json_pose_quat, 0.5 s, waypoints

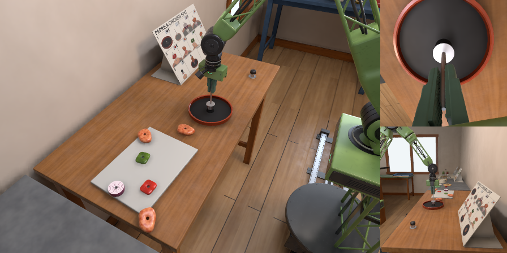R 723 128 112, 0 0 -100, 100 -3 0, 7. Base. Camera 346 1008 815, 35 -63 -69, -88 -48 -1
{"arm": {"position": [0.723, 0.128, 0.112], "rotation": [0.000, 0.718, 0.696, 0.000], "gripper": 0.007}, "base": [0.000, 0.000, 0.000]}

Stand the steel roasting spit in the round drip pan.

{"arm": {"position": [0.723, 0.127, 0.110], "rotation": [0.000, 0.874, 0.486, -0.001], "gripper": 0.000}}
